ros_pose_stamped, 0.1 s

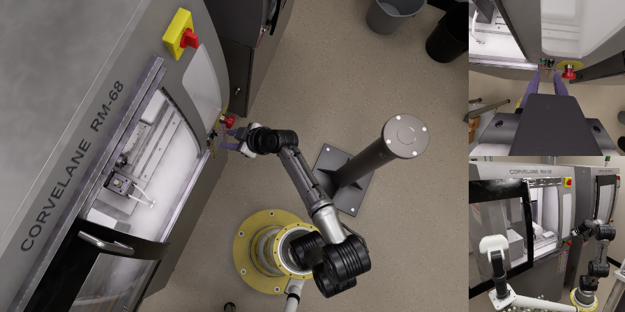R 333 -172 103, 57 1 -82, 1 -100 -1, 28. Camera 195 95 1236, 9 -20 -98, -90 -43 1
pose: {position: {x: 0.3330, y: -0.1723, z: 0.1027}, orientation: {x: -0.953, y: -0.003, z: -0.301, w: 0.005}}
gripper: {position: 0.0283}

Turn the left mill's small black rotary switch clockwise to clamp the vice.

pose: {position: {x: 0.3365, y: -0.1814, z: 0.0974}, orientation: {x: -0.954, y: -0.002, z: -0.300, w: 0.001}}
